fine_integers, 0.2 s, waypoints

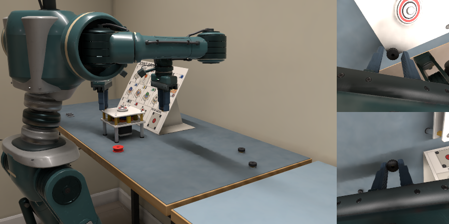R 408 -83 147, 0 0 -100, 18 98 0, 23. L 314 174 124, 0 0 -100, -77 -64 1, 39. Base. Camera -480 -1050 455, 67 71 -24, 73 -69 0
40845,-8296,14739,2760,31271,21,2305,31365,17406,12360,28401,-13285,-31,3906,0,0,0

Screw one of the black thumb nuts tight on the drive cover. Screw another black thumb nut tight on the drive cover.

40849,-8306,14739,2759,31271,24,1166,31354,17419,12284,30073,-9169,-37,3906,-10,12,-2
